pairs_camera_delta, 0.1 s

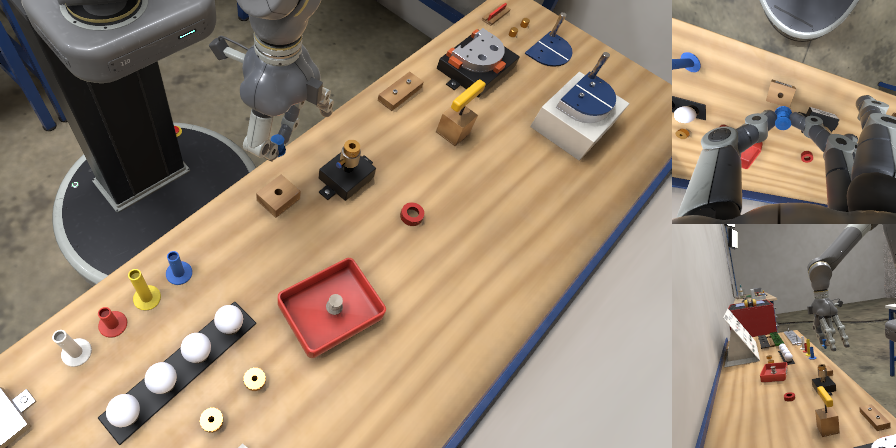R -90 -131 832, -9 51 85, 48 -72 49, 15, tips 0 -21 176, 30 101 174, 0 17 178, -30 101 174. Camera 809, 9 -51 -86

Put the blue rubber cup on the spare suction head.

position x=+47 y=-19 z=+1 rotation rx=+0.6 ry=-0.7 rz=-1.3 grip=-14 thumb thumb_x=+0 thumb_y=+11 thumb_z=-4 index index_x=+0 index_y=-5 index_z=+2 middle middle_x=+0 middle_y=-17 middle_z=-7 ring ring_x=+0 ring_y=-3 ring_z=+1
